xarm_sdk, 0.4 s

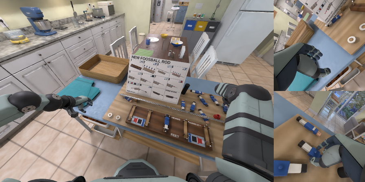R 478 -654 849, 22 -13 -97, -50 -87 0, 16, tips 13 20 104, 13 59 105, 5 37 62, -8 34 55. L 438 288 939, -1 0 -100, -94 35 1, 38, tips 12 -14 104, 18 -65 105, 3 -65 105, -10 -65 102. Base. Camera 134 -2 1412, 68 -2 -74, -2 -100 0
right.set_servo_cartesian([477.9, -654.0, 848.7, 179.9, -14.5, -29.9])
right.set_gripper_position(165)
right.move_thumb(12.9, 19.9, 104.4)
right.move_index(12.5, 59.4, 105.0)
right.move_middle(5.5, 36.9, 62.0)
right.move_ring(-8.4, 33.9, 55.5)
left.set_servo_cartesian([437.8, 287.6, 938.9, 179.5, 0.0, -110.3])
left.set_gripper_position(404)
left.move_thumb(12.4, -14.0, 104.4)
left.move_index(17.6, -65.0, 104.9)
left.move_middle(3.5, -64.8, 105.3)
left.move_ring(-10.4, -65.0, 102.2)
base.move(0.0, 0.0, 0.0)

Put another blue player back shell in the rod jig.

right.set_servo_cartesian([478.0, -654.3, 846.9, 179.9, -14.5, -29.9])
right.set_gripper_position(0)
right.move_thumb(13.9, 37.1, 100.6)
right.move_index(15.0, 43.9, 101.3)
right.move_middle(5.5, 36.9, 59.0)
right.move_ring(-8.4, 33.9, 53.5)
left.set_servo_cartesian([437.7, 287.5, 938.9, 179.5, 0.0, -110.3])
left.set_gripper_position(406)
left.move_thumb(12.3, -13.7, 104.5)
left.move_index(17.6, -65.1, 104.9)
left.move_middle(3.5, -64.8, 105.4)
left.move_ring(-10.4, -64.8, 102.2)
base.move(-0.2, 0.1, 0.0)
